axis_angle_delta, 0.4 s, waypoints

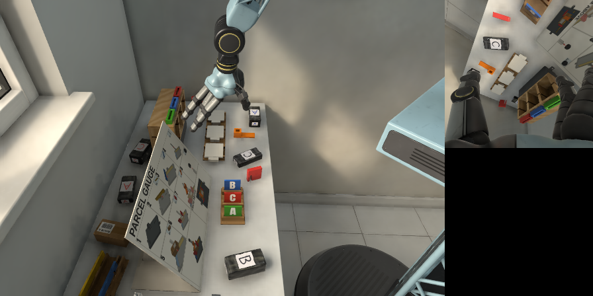R 639 278 259, 13 -3 -99, 19 98 -1, 152, tips 0 -93 176, 30 125 157, 0 90 178, -30 125 157. Base. Camera 17 814 840, 57 -48 -67, -65 -76 0

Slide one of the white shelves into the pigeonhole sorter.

position: 1.9 -3.4 -5.5; rotation: -0.10 -0.64 -0.76 6.6; thumb: 0.0 0.0 0.0; index: 0.0 0.0 0.0; ring: 0.0 0.0 0.0
